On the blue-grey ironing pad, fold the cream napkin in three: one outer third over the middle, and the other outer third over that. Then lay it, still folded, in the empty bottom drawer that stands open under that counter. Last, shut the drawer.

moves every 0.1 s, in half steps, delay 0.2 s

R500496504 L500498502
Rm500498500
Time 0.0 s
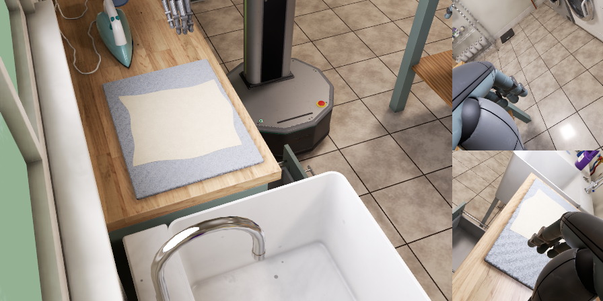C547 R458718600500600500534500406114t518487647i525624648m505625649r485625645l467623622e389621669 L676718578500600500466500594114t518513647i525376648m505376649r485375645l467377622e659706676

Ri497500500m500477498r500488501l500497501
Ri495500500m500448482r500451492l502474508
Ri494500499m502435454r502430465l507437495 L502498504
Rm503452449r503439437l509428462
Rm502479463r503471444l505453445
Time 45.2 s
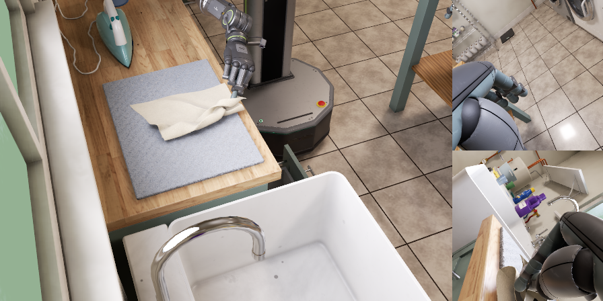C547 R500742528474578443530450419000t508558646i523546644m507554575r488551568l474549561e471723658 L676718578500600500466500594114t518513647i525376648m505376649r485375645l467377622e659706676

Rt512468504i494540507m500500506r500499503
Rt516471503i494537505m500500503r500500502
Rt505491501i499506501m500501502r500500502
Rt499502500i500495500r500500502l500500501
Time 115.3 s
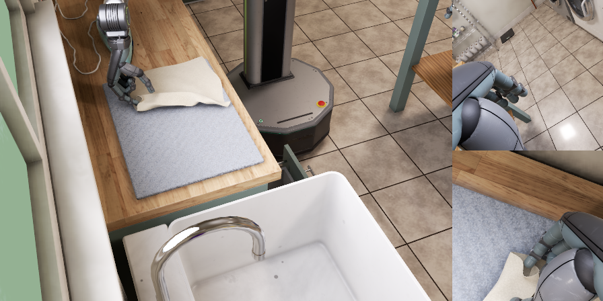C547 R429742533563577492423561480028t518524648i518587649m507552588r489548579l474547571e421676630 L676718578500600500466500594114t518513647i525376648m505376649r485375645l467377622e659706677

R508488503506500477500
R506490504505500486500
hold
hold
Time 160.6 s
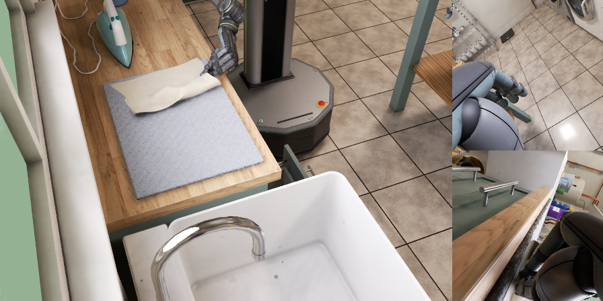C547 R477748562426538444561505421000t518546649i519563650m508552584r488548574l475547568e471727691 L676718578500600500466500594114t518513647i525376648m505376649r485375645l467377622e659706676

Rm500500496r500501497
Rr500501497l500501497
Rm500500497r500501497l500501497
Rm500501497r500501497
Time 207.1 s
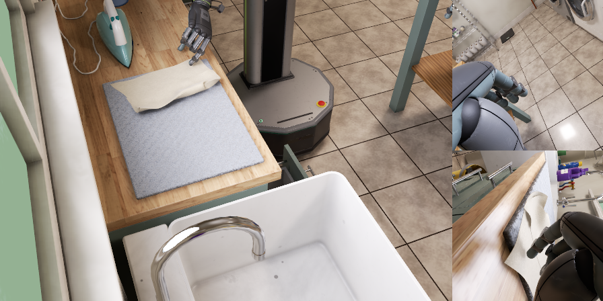C547 R459748591440573466541491409057t518504648i519605649m508552589r488548578l474547570e442714709 L676718578500600500466500594114t518513647i525376648m505376649r485375645l467377622e659706676

R507492487499500482500t500507500i500494500
R511490483498500474500t500510500i500494500
R513492481500500470500t500505500i500494500
R513494481500500470500t500504500i500494500
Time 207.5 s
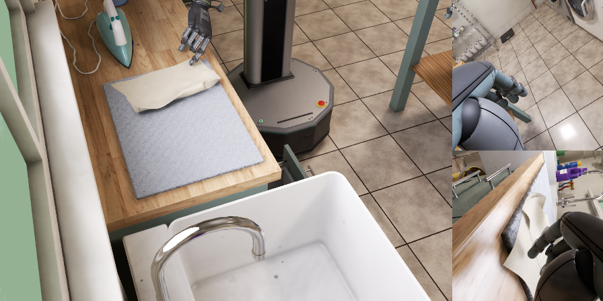C547 R460748590443575466540489409053t518507648i518603649m508552589r488548578l474547570e440713707 L676718578500600500466500594114t518513647i525376648m505376649r485375645l467377622e659706676

R513496481502498470500t500503500l501500500
R513498481502498470500t501515499i501485499m500500497r500500498l501500498
R511498481504498470500t500501500i500499500m499500500r500500501l501500500
R507498485502498478500i500503500r500500501l500500501
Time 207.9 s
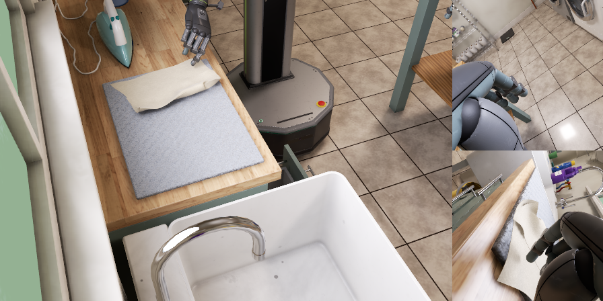C547 R463747587456583466538483409043t518514648i518596649m508552589r488548578l474547570e434710703 L676718578500600500466500594114t518513647i525376648m505376649r485375645l467377622e659706676

Rm500500501r500500501
hold
hold
hold
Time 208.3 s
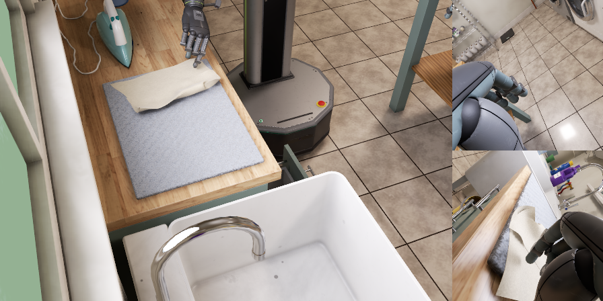C547 R464748584467588467537480409040t518516648i518596649m507552588r488548579l475546571e428706699 L676718578500600500466500594114t518513647i525376648m505376649r485375645l467377622e659706676

R502502500500502500500
R502506496500504500500
R503506492
R503502492498502498500
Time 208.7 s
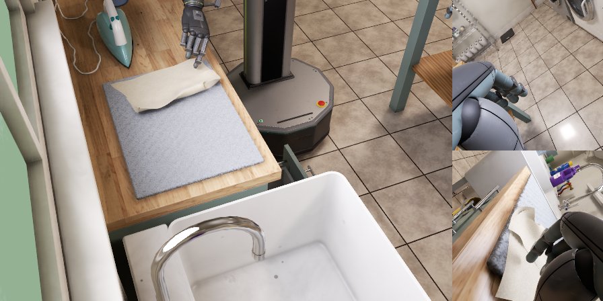C547 R464748584468589467536479409041t518515648i518596649m507552588r488548579l474546571e428706699 L676718578500600500466500594114t518513647i525376648m505376649r485375645l467377622e659706676

R502496496488502495500t501501500
R500490500477500492500
R498484504469500488500
R498480506465500487500t502502500
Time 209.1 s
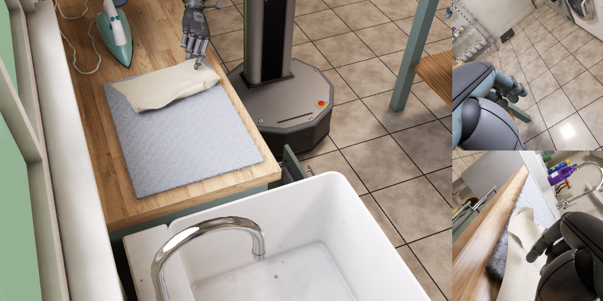C547 R465748582468588465535477409042t517514648i518596649m507552588r488548579l474546571e429707698 L676718578500600500466500594114t518513647i525376648m505376649r485375645l467377622e659706676

R501478508463500487500
R501478508463500487500t500501500
R501480508465500489500t499500500
R501482508467500488500
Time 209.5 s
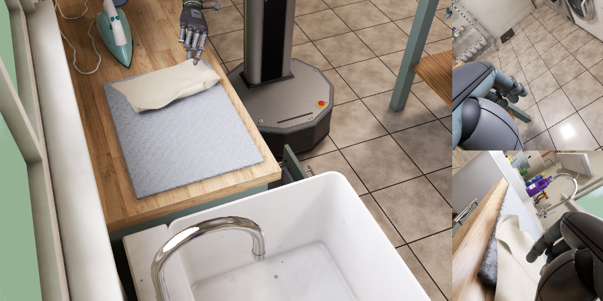C547 R465745582474583450532459415041t518516648i518596649m507552588r488548579l474546571e429706706 L676718578500600500466500594114t518513647i525376648m505376649r485375645l467377622e659706676

R502482504469500490500t500499500
R504484502471500490500
R504486500475500492500
R506488498479498492500
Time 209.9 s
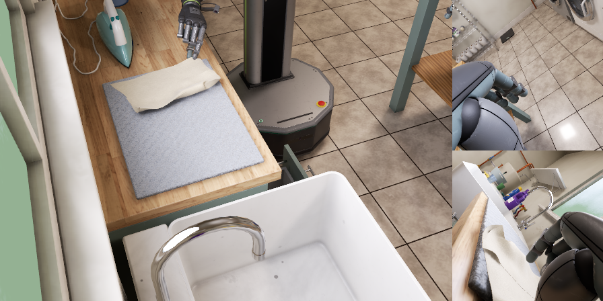C547 R465742582479574436529442424041t518516648i518596649m507552588r488548579l474546571e431706713 L676718578500600500466500594114t518513647i525376648m505376649r485375645l467377622e659706676

R508490493483498493500
R507492491
R508494493494500498500
hold
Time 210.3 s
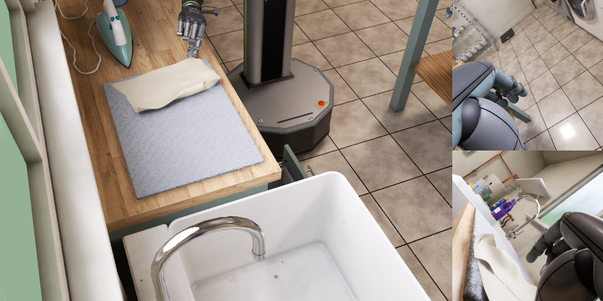C547 R466740581482568428527433430041t518515648i518596649m507552588r488548579l474546571e434707715 L676718578500600500466500594114t518513647i525376648m505376649r485375645l467377622e659706676

hold
hold
hold
R498500504t500503500i500497500
R498502506t500507500i500493500
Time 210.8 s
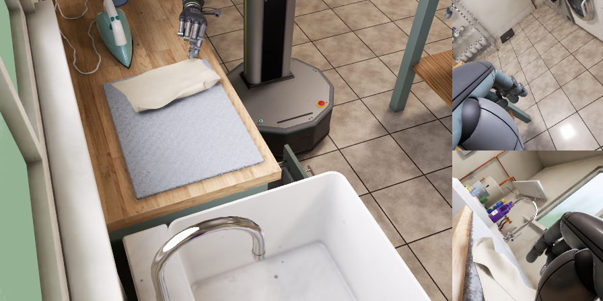C547 R467739580483566427526432432041t518515648i518596649m507552588r488548579l474546571e435708714 L676718578500600500466500594114t518513647i525376648m505376649r485375645l467377622e659706676

R497504508t500510500i500490500
R498504506504500502500t500511500i500489500
R498506504512500505500t500510500i500489500
R500506500521500508500t500509500i500490500
R502506498529500510500t500507500i499496500
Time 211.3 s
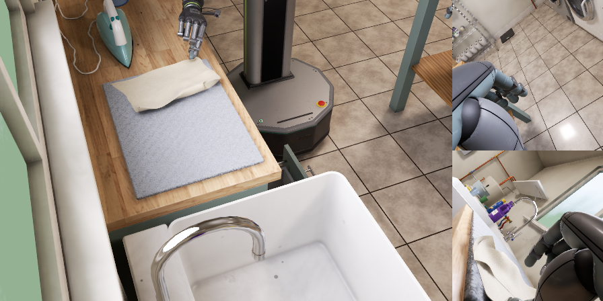C547 R466740581482567428526432431027t518524648i518587649m508552588r488548579l474546571e435708715 L676718578500600500466500594114t518513647i525376648m505376649r485375645l467377622e659706676

R504508496535500513500t500503500i499496500
R506508498539500515500t500499500i499500500
R506508498541498515500t500506498i501492498m500500499r500500499l500500499
R506508500543498515500t500501500i500499500m500500501r501500500l501500500
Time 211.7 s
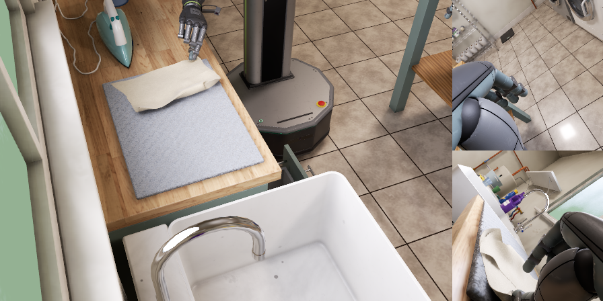C547 R466742580478575437529443423014t518533648i518579649m508552588r488548579l474546571e433707711 L676718578500600500466500594114t518513647i525376648m505376649r485375645l467377622e659706676

R506508498543498515500t501503499i501497499m500500501r500500499
R504508500543498517500t501510498i501491498m500500498r500500498l501500498
R504508500543500517500t502519494i503481493m500500496r500500496l500500497
R504506498541500515500l501500497
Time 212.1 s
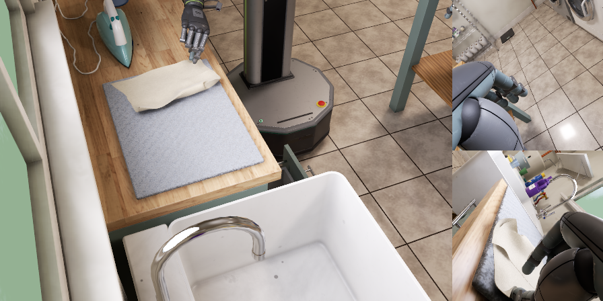C547 R466744580472585455533464413010t518536647i518576649m508552588r489548578l475546571e430707702 L676718578500600500466500594114t518513647i525376648m505376649r485375645l467377622e659706676

R504504498537500513500t499490503i498511503m500500502r500500502l500500502
R504502498529500510500r500500503l500500502
hold
Rt500495501l500500501
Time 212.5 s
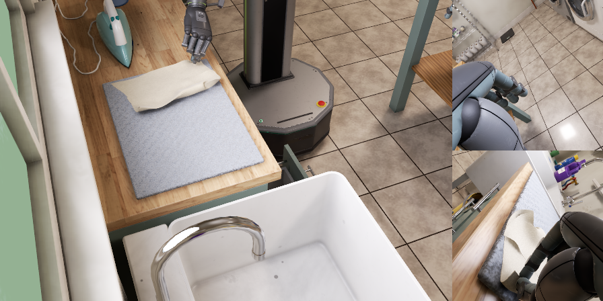C547 R466746581465590474535487407000t519547644i520563645m508552585r489548575l475546568e430708690 L676718578500600500466500594114t518513647i525376648m505376649r485375645l467377622e659706676

hold
hold
hold
hold
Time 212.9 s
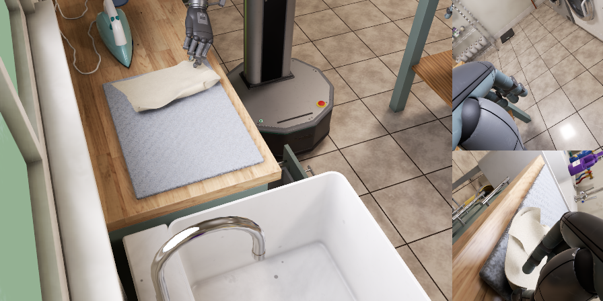C547 R466746581462591481535495407011t518535648i518576649m508552588r489548578l475546571e430708686 L676718578500600500466500594114t518513647i525376648m505376649r485375645l467377622e659706676

hold
R500496504t500503500i500498500
Rt500505500i500496500
R498498506
R499498508t500504500i501496500
R499498508t500504500i501496500
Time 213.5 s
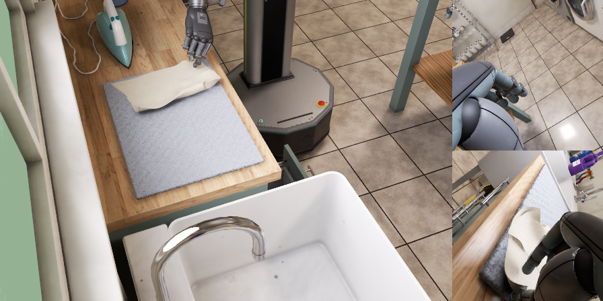C547 R466746581462591481535495407009t518537648i518575649m508552588r489548578l475546571e430708686 L676718578500600500466500594114t518513647i525376648m505376649r485375645l467377622e659706676

R499496508t500504500i501496500
R499498508t500504500i500496500
Rt500504500i500496500
R499498508t500504500i500496500
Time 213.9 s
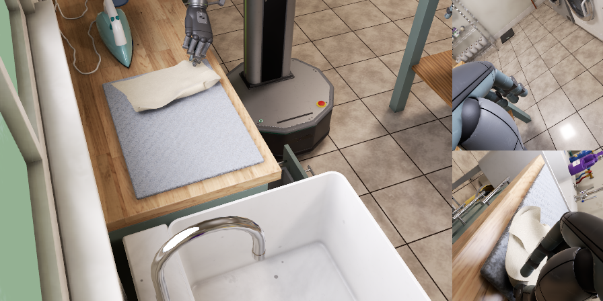C547 R466746581462591481535495407001t518542648i519570649m508552588r489548578l475546571e429708687 L676718578500600500466500594114t518513647i525376648m505376649r485375645l467377622e659706676

Rt499504500i500496500
Rt499504500i500496500
R500496504t500504500i501495500
Rt500505500i501494500
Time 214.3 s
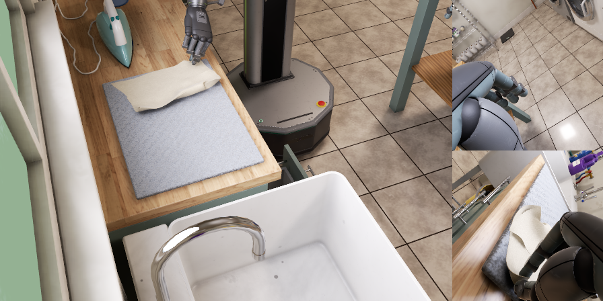C547 R465746582462591481535495407000t518547648i519565649m508552588r489548578l475546571e429708687 L676718578500600500466500594114t518513647i525376648m505376649r485375645l467377622e659706676

Rt500507500i501493499
Rt500506499i500496499
Rt501509497i501491497m500500499r500500499l500500499
Rt501513495i502486496m500500496r500500496l500500497
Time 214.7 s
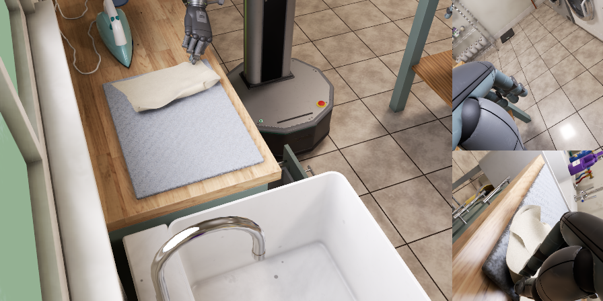C547 R465746582462591481535495407000t518547650i520564650m508552588r489548578l475546571e429708688 L676718578500600500466500594114t518513647i525376648m505376649r485375645l467377622e659706676

Rt502514495l501500497
Rm500500496r500500496l501501497
Ri502488496m500500496r499500497l501501497
Rm500500496r499500497l501501497
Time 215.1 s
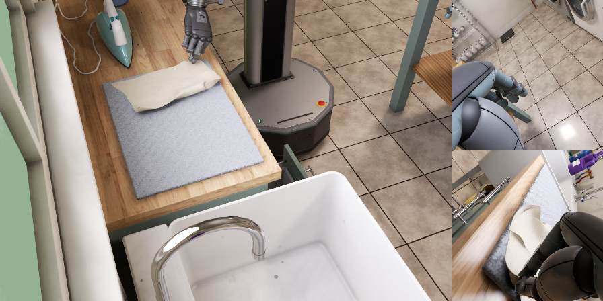C547 R465746582462591481535495407000t517547649i520562650m508552585r489548575l475546568e429708688 L676718578500600500466500594114t518513647i525376648m505376649r485375645l467377622e659706676

Rm500500496r500501497l500501497
Rm500500496r500501497l500500497
R502496500498500504500r500501497l500500497
R508492497495500514500m500500497r500501497l500501497
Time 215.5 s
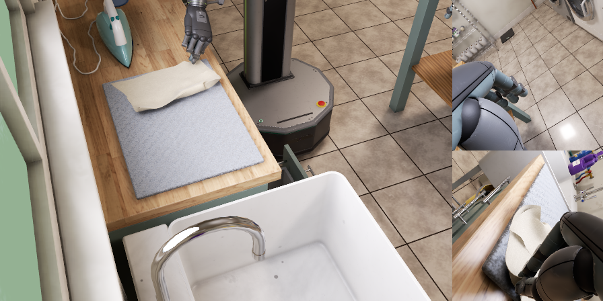C547 R465746582462591481535495407000t517547649i520562650m508552580r488548571l475548565e429708687 L676718578500600500466500594114t518513647i525376648m505376649r485375645l467377622e659706676

R514486493494500525500m500501497
R519484489492500533500r500501498
R521484484493500535500r499502499l500501499
R521486482491496537500
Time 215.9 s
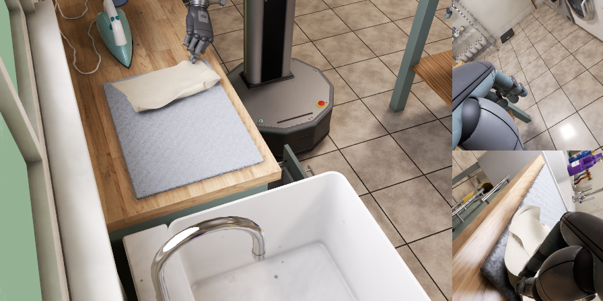C547 R466745582458588479536495407000t517548649i520562650m508553576r489549568l474549561e433710688 L676718578500600500466500594114t518513647i525376648m505376649r485375645l467377622e659706676

R519490483491494537500
R517494483493492537500
R517496483493490535500
R519498481493488535500
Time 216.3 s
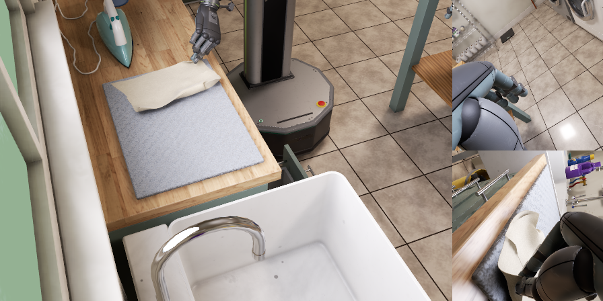C547 R468743579442578475538498408000t517548649i520562650m508553575r488551567l474550560e447719687 L676718578500600500466500594114t518513647i525376648m505376649r485375645l467377622e659706676

R518498479493488535500
R518498477493488535500
R517498481492490531500
R511498487494492523500
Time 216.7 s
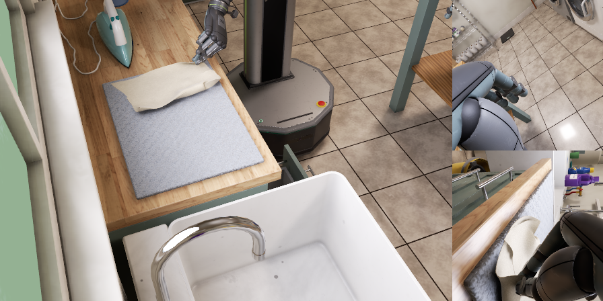C547 R470742575430565468543502410000t516548649i520561650m508553575r488551567l474550560e459724689 L676718578500600500466500594114t518513647i525376648m505376649r485375645l467377622e659706676

hold
hold
hold
hold
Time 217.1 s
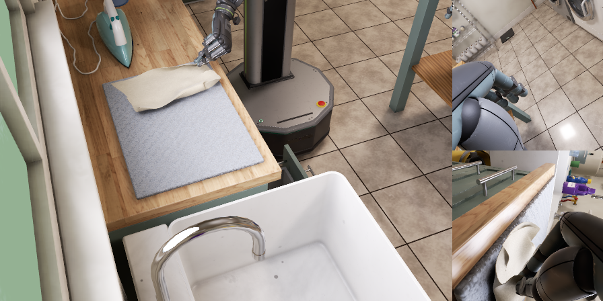C547 R472741572424553463547506412000t516548649i520561650m508553575r488551567l474550560e467726690 L676718578500600500466500594114t518513647i525376648m505376649r485375645l467377622e659706676

hold
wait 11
R505498492506494506500
R513498483511490511500
R518498475517486517500
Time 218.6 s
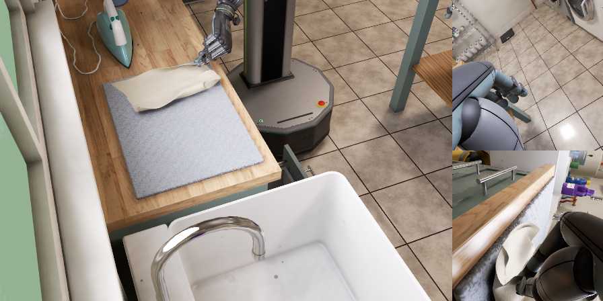C547 R472741572424553463547506412000t516548649i520561650m508553575r488551567l474550560e467726690 L676718578500600500466500594114t518513647i525376648m505376649r485375645l467377622e659706676

R520498470519484519500
R522498470519484519500
R520496472517484517500
R515498481513488511500
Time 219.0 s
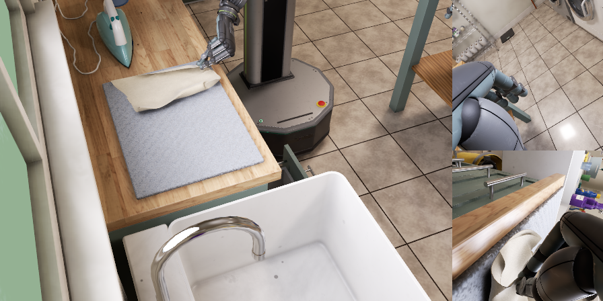C547 R474741568422549462552518417000t516548649i520561650m508553575r488551567l474550560e468727685 L676718578500600500466500594114t518513647i525376648m505376649r485375645l467377622e659706676

hold
hold
hold
hold
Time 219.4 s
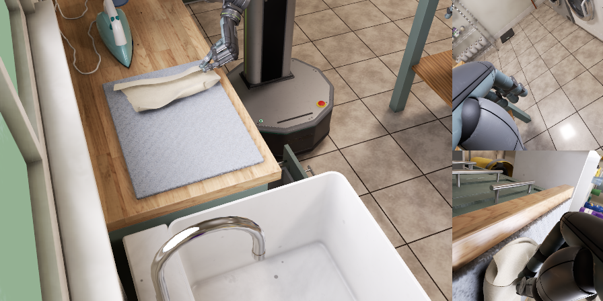C547 R477741564421547460556527421000t516548649i520561650m508553575r488551567l474550560e470727679 L676718578500600500466500594114t518513647i525376648m505376649r485375645l467377622e659706676

hold
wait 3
R500500502509494507500
R502502500517488513500t502508497i501495498m500499503r500499502l501499502
R502502500525484518500t502498499i499505500m500499507r500499505l501498506
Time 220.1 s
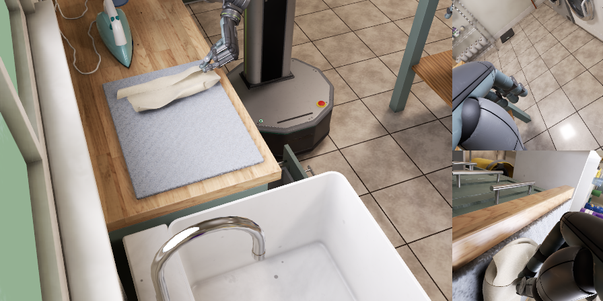C547 R477741564421547460556527422000t516548649i520561650m508553575r488551567l474550560e470727679 L676718578500600500466500594114t518513647i525376648m505376649r485375645l467377622e659706676

R504504498527484518500t502492499i499511500m500499512r500498507l501496507
R502504500530484520500t502492499i498514500m500500511l501498507
R504504498527484518500i499513499l500499505
R502502500519488513500t500497500i499505499r500500502
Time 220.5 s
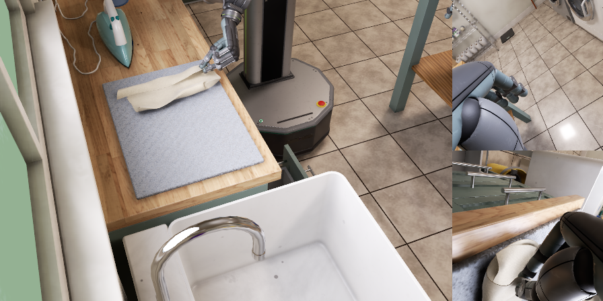C547 R477742564421545459559539429000t517544648i519564650m508552582r488549572l475547565e470726675 L676718578500600500466500594114t518513647i525376648m505376649r485375645l467377622e659706676

Rr500500502
Ri500498500r500500502l501500501
Rr500500502
Rr500500502
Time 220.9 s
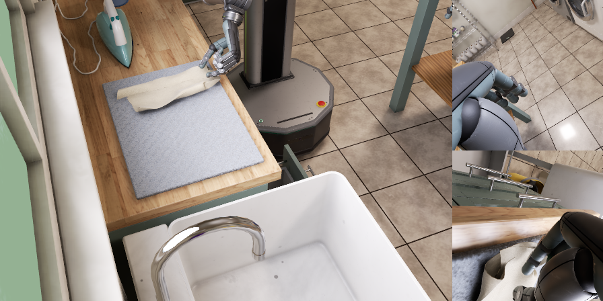C547 R477743563420544459560552439007t518538648i518574649m508552589r488549575l474546570e470726671 L676718578500600500466500594114t518513647i525376648m505376649r485375645l467377622e659706676

hold
R502496502r500499501
R515494507r500499501
R529488510
R537478511498506496500
R535468509493514492500
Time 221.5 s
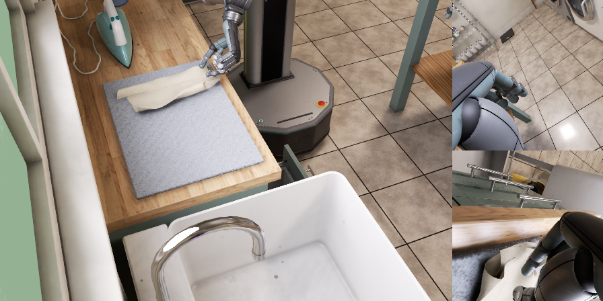C547 R478743564420544459560552439006t518538648i518573649m508552589r488548578l475546571e471726671 L676718578500600500466500594114t518513647i525376648m505376649r485375645l467377622e659706676

R523464506489526487500
R510464503487532483500
R504472500489526485500
hold
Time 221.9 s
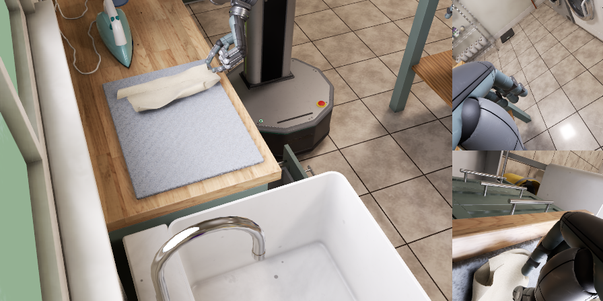C547 R483739565419545462558549435006t518538648i518573649m508552589r488548578l475546571e477727671 L676718578500600500466500594114t518513647i525376648m505376649r485375645l467377622e659706676

hold
hold
hold
hold
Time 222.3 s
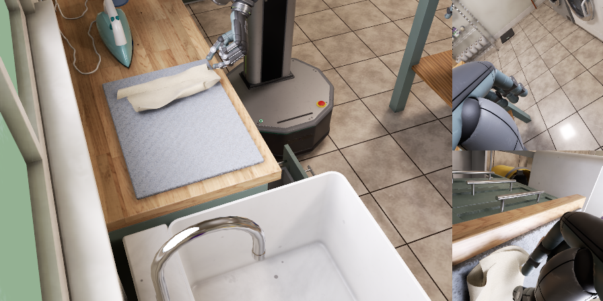C547 R483736565419549469553542426006t518538648i518573649m508552589r488548578l475546571e479727668 L676718578500600500466500594114t518513647i525376648m505376649r485375645l467377622e659706676

R494484498495514492500t500496500i499504500
R488470497489526485500t500493500i499508500
R477462492484536479500t500490500i499511500
R471462490482540477500t500489500i500511500
R469470490482542477500t500488500i500511500
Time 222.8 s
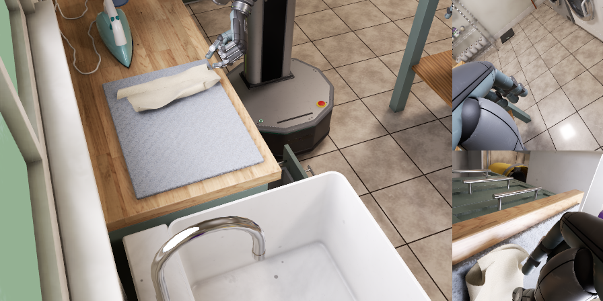C547 R483734565418551473550539423011t518535648i518576649m508552589r488548578l475546571e478727666 L676718578500600500466500594114t518513647i525376648m505376649r485375645l467377622e659706676

R471476492482542477500t500488500i500511500
R473484492482542475500t500488500i500511500
R473488494480542475500t500488500i500511500
R471490494480542475500t500489500i500511500
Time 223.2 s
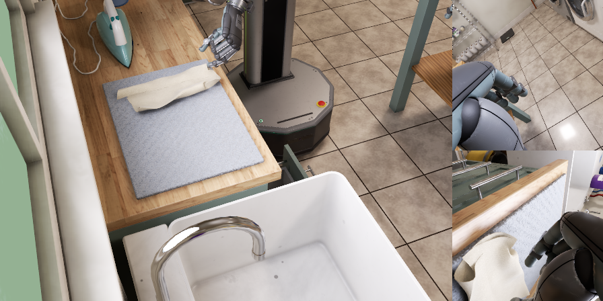C547 R478730564421559485536525410032t518522648i518590649m508552589r488548578l475546571e474724660 L676718578500600500466500594114t518513647i525376648m505376649r485375645l467377622e659706676

R467490492480542477500t500489500i500511500
R465490491482542477500t500489500i500511500
R461490491482542477500t500488500i500511500
R459490491482542475500t500490500i500510500
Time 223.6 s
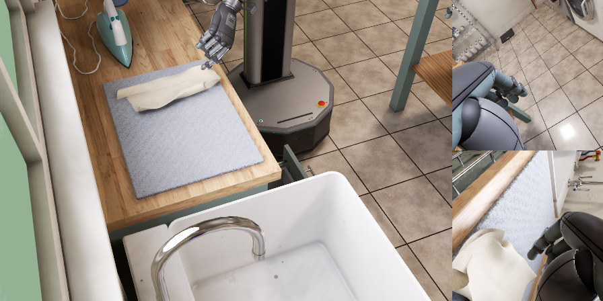C547 R474729563427569496517512402053t517508648i518604649m508552589r488548578l475546571e469722656 L676718578500600500466500594114t518513647i525376648m505376649r485375645l467377622e659706676

R457490493482542475500i500506500
R457490493482542475500
R457490493482542477500
R459490493482542477500
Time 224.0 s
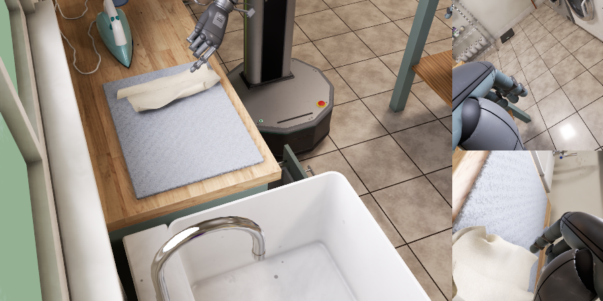C547 R468728562437578505495502400072t517495648i518617649m508552589r488548578l475546571e462718651 L676718578500600500466500594114t518513647i525376648m505376649r485375645l467377622e659706676

R459492491480542477500
R457492493480542477500
R457494493480542475500
R455496493482542475500
